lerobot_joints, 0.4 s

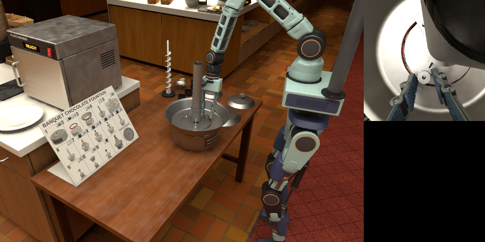R joints 6 48 6 119 33 16 -121, 439 58 141, 2 22 -98, 100 -5 1, 32. Torso joints 453. Base. Camera 151 1313 923, 27 -80 -54, -95 -33 1
{"j1.pos": 5.9, "j2.pos": 47.7, "j3.pos": 6.0, "j4.pos": 118.8, "j5.pos": 32.6, "j6.pos": 15.5, "j7.pos": -120.9, "grip.pos": 23, "t1.pos": 453.4, "forward.pos": 0.0, "left.pos": 0.0, "turn_left.pos": 0.0}

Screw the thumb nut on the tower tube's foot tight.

{"j1.pos": 6.0, "j2.pos": 47.8, "j3.pos": 6.1, "j4.pos": 118.6, "j5.pos": 32.0, "j6.pos": 16.0, "j7.pos": -121.4, "grip.pos": 10, "t1.pos": 453.4, "forward.pos": 0.0, "left.pos": 0.0, "turn_left.pos": 0.0}
